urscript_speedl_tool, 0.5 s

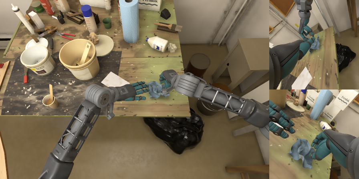R 126 723 395, -10 99 3, -19 -5 98, 24, tips 15 27 124, 24 66 125, 6 66 125, -10 40 66. L -48 707 307, 3 99 13, -87 9 -49, 29, tips 56 -104 74, 27 -143 97, 5 -153 102, -18 -145 97. Base. Camera 1587, -3 89 46, 100 4 0

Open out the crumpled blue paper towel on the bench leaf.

speedl(in_tool([-0.003, 0.000, 0.027, 0.00, 0.00, 0.00]), a=5) # right
rq_move(226) # right
set_thumb([0.000, 0.009, 0.000]) # right
set_index([0.000, -0.011, 0.000]) # right
set_middle([0.000, -0.012, 0.000]) # right
set_ring([0.000, 0.000, 0.000]) # right
speedl(in_tool([-0.013, 0.000, 0.028, 0.02, 0.02, 0.20]), a=5) # left
rq_move(177) # left
set_thumb([0.000, 0.000, 0.000]) # left
set_index([0.000, 0.000, 0.000]) # left
set_middle([0.000, 0.000, 0.000]) # left
set_ring([0.000, 0.000, 0.000]) # left
set_base([0.000, 0.000, 0.000])
